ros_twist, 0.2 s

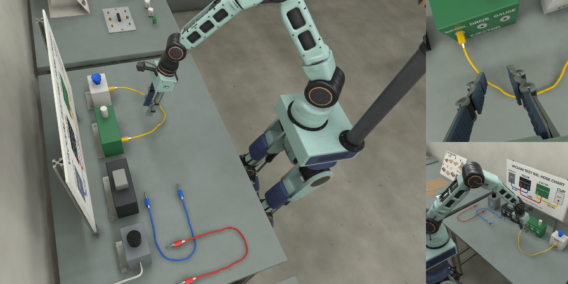R 576 -186 136, 35 3 -94, 9 -100 0, 39. Camera 641 589 1061, -24 -52 -82, -96 24 13

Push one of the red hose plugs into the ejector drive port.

twist: {linear: {x: -0.062, y: 0.216, z: 0.002}, angular: {x: -0.02, y: -0.03, z: -0.05}}
gripper: {position: 0.039}
